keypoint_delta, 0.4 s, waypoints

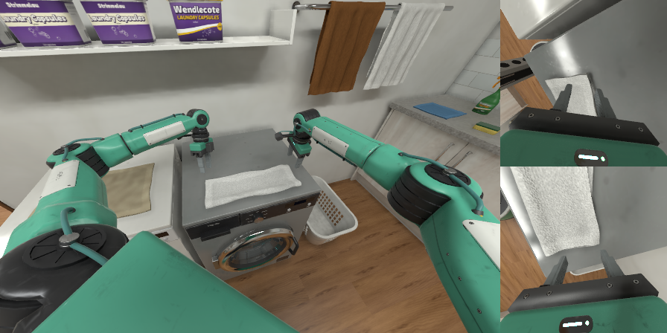R 195 481 577, -2 99 17, -28 -16 95, 65. L -193 495 536, 4 95 -32, 25 30 92, 46. Head 28 42. Camera 1425, 0 67 74, 100 0 0

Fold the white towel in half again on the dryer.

R514474447491502501492499501 L507489446526496527476523547
